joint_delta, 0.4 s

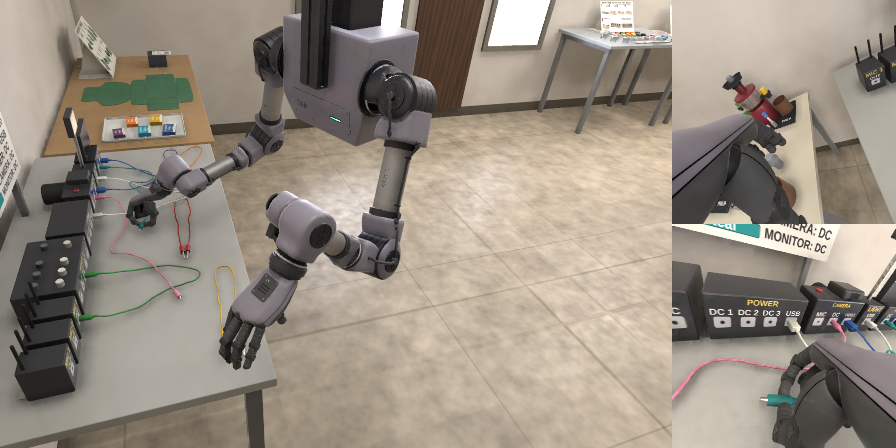R joints -16 22 99 -8 -55 85, 405 -446 21, 28 21 -94, 45 -89 -6, 0, tips 14 34 108, 22 54 109, 5 45 62, -12 43 56, -28 40 51. L joints 19 13 118 13 -99 6, 521 322 262, 0 0 -100, -100 0 0, 96, tips 15 12 123, 26 -106 124, 5 -106 125, -16 -106 122, -40 -102 103. Torso joints 587. Base. Camera 837 792 897, -60 -56 -57, -71 70 6

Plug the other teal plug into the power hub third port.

R538476504455404562499t503509496i499492496m500500501r500500501l500499501 Lt500500500i500500500m500500500l500500500 B500500500
